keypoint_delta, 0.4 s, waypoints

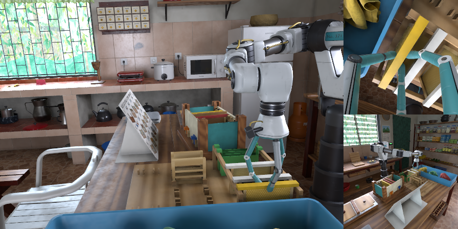R 247 380 629, 0 100 0, -4 0 100, 20, tips 0 -15 200, 13 10 200, -13 10 199. Base. Camera 496, -1 26 97, 100 4 0

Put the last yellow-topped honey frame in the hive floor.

R497394509501500514502501484t500520493i493486496m508486495 B500500500
